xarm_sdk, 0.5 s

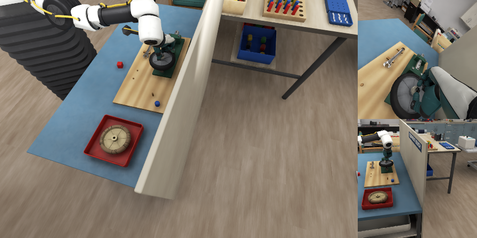R 558 -446 110, 0 0 -100, 54 84 0, 8, tips 17 31 107, 18 63 108, 7 44 74, -10 40 66, -21 39 60. Base. Camera 465 -1047 647, 12 44 -89, 96 -29 -2
arm.set_servo_cartesian([557.9, -446.1, 110.1, 179.8, -0.3, 147.4])
arm.set_gripper_position(68)
arm.move_thumb(17.4, 30.9, 106.6)
arm.move_index(17.8, 63.2, 108.2)
arm.move_middle(6.7, 43.9, 73.6)
arm.move_ring(-9.8, 40.3, 65.9)
arm.move_little(-20.9, 39.4, 59.6)
base.move(0.0, 0.0, 0.0)

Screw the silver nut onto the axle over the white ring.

arm.set_servo_cartesian([557.9, -446.7, 109.9, 179.7, 0.0, 145.3])
arm.set_gripper_position(0)
arm.move_thumb(17.4, 33.4, 106.7)
arm.move_index(18.8, 56.1, 108.3)
arm.move_middle(6.7, 44.0, 73.4)
arm.move_ring(-9.7, 40.2, 65.6)
arm.move_little(-20.7, 39.4, 59.8)
base.move(0.0, -0.1, 0.0)
